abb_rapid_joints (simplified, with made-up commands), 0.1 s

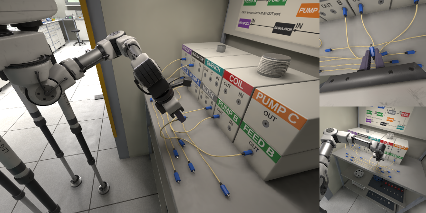R joints -65 107 85 120 -75 -86 -91, 748 88 107, 44 30 -85, 56 -83 0, 13. Torso joints 625. Base. Camera 787 -355 454, -22 80 -56, 97 26 0
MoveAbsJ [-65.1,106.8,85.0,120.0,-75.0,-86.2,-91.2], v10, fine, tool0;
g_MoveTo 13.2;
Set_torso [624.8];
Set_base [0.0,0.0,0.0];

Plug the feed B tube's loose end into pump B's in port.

MoveAbsJ [-60.6,104.3,88.6,110.7,-72.0,-80.6,-81.9], v400, fine, tool0;
g_MoveTo 0.3;
